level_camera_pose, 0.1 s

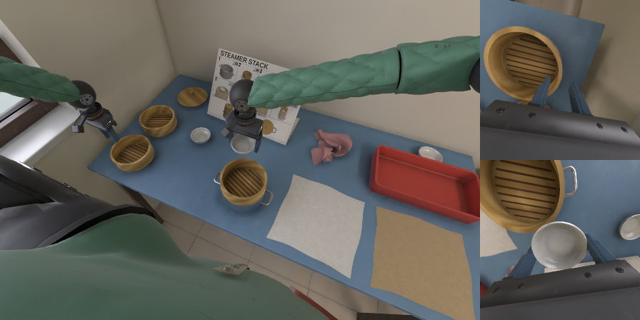R 15 588 474, 0 100 0, -90 0 43, 89. L -517 657 564, 0 100 0, -90 0 43, 37. Base. Head 25 55. Camera 753, 0 82 57, 100 0 0
R504647369500600500410500543089 L371664391500600500410500543037 B500500500 E500500

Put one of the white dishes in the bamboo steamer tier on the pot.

R504647358500600500410500543086
